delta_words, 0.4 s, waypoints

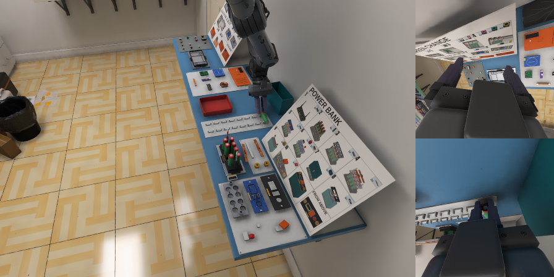R 242 778 901, 11 88 -47, 98 0 22, 17. L 131 508 1386, 14 93 33, -23 35 -91, 94. Base. Camera 1622, 0 73 68, 100 0 0

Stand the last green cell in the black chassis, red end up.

R left 1 up 7 tipaway 0 close 17 L right 0
